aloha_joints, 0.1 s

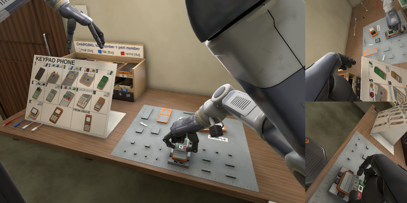R joints -84 -43 63 92 78 -67 -88, 303 -210 856, 0 0 -100, -1 100 0, 22, tips 17 21 107, 17 71 108, 6 44 65, -10 41 58, -22 41 53. L joints 62 61 -63 107 86 -90 -29, 429 195 1153, 0 0 -100, -42 91 0, 96, tips 15 12 123, 21 -106 124, 4 -106 125, -13 -107 122, -28 -104 102. Torso joints 730. Base. Camera -141 -245 1294, 83 25 -49, 29 -96 1
[1.088, 1.059, -1.092, 1.861, 1.495, -1.569, -0.511, 1.00, 0.015, 0.012, 0.123, 0.021, -0.106, 0.124, 0.004, -0.106, 0.125, -0.013, -0.107, 0.122, -0.028, -0.104, 0.102, -1.472, -0.742, 1.093, 1.601, 1.353, -1.174, -1.534, 0.22, 0.017, 0.021, 0.107, 0.017, 0.071, 0.108, 0.006, 0.044, 0.065, -0.010, 0.041, 0.058, -0.022, 0.041, 0.053, 0.730, 0.000, 0.000, 0.000]

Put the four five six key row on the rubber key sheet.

[1.087, 1.059, -1.092, 1.861, 1.495, -1.568, -0.511, 1.00, 0.015, 0.012, 0.123, 0.021, -0.106, 0.124, 0.004, -0.106, 0.125, -0.013, -0.107, 0.122, -0.028, -0.104, 0.102, -1.467, -0.737, 1.084, 1.590, 1.351, -1.168, -1.546, 0.06, 0.017, 0.025, 0.105, 0.018, 0.066, 0.106, 0.006, 0.044, 0.065, -0.011, 0.042, 0.058, -0.021, 0.040, 0.053, 0.730, 0.000, 0.000, 0.000]
